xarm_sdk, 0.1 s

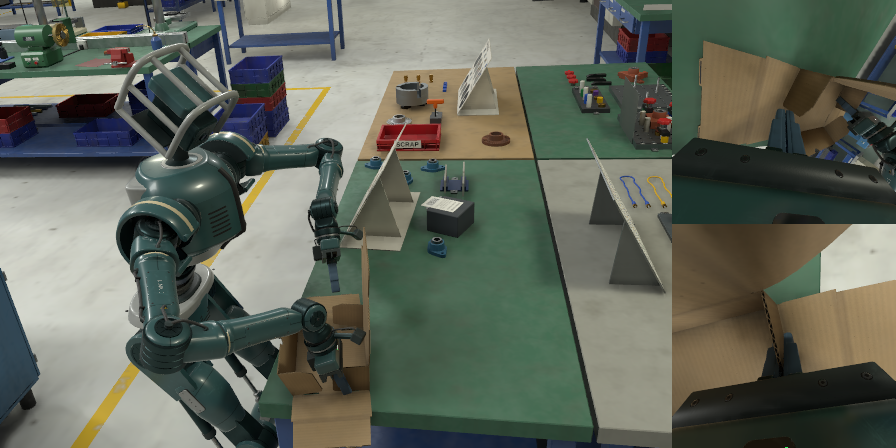R 460 -277 17, 30 6 -95, 21 -98 0, 2. L 377 18 79, 21 -57 -79, 25 -75 61, 0. Base. Camera 748 -1329 986, -23 86 -46, 97 21 -8
right.set_servo_cartesian([460.0, -277.3, 17.1, 180.0, -17.6, 12.1])
right.set_gripper_position(18)
left.set_servo_cartesian([377.3, 18.0, 79.0, 142.3, -0.6, 19.1])
left.set_gripper_position(2)
base.move(0.0, 0.0, 0.0)

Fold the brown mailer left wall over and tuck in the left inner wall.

right.set_servo_cartesian([459.2, -277.9, 10.1, 180.0, -17.5, 12.0])
right.set_gripper_position(0)
left.set_servo_cartesian([361.7, 52.9, 82.5, 138.3, -0.2, 16.2])
left.set_gripper_position(40)
base.move(0.0, 0.1, 0.0)
